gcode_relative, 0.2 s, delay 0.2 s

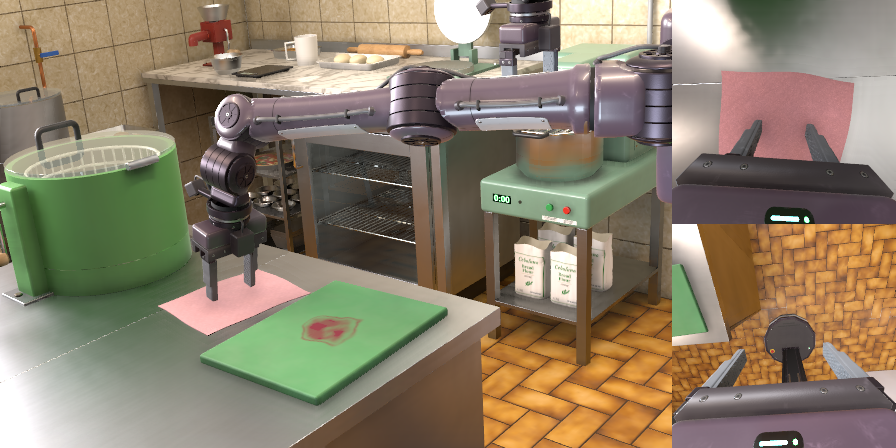R 375 30 1152, 0 0 -100, 0 -100 0, 110. L 678 455 907, 20 -3 -98, -13 -99 1, 62. Camera -352 1247 1443, 66 -67 -33, -73 -68 -9

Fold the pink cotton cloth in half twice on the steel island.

T1 G91 G1 X-0.1 Y0.3 Z0.0
T2 G91 G1 X0.0 Y-0.1 Z-3.1
